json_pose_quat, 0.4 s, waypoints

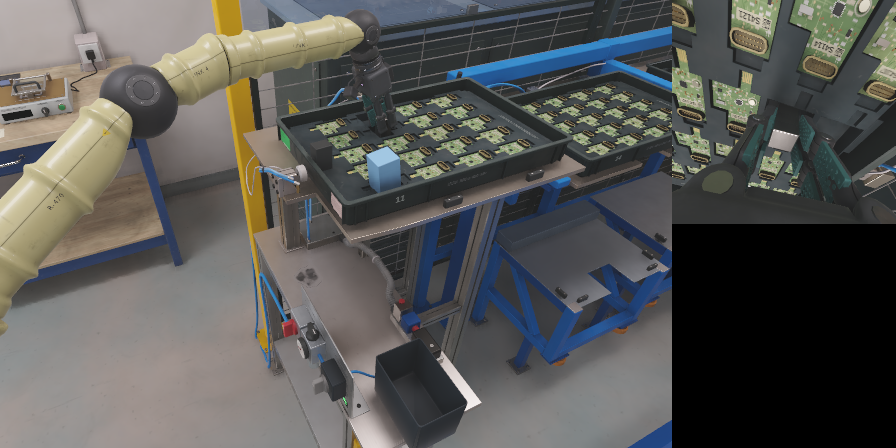R 1009 -600 475, 22 -22 -95, 68 73 -1, 30. Camera -2 -836 1007, 72 25 -64, 33 -94 0
{"arm": {"position": [1.009, -0.600, 0.475], "rotation": [0.144, 0.363, 0.919, -0.062], "gripper": 0.030}}

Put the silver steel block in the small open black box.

{"arm": {"position": [1.010, -0.600, 0.495], "rotation": [0.143, 0.364, 0.918, -0.063], "gripper": 0.018}}
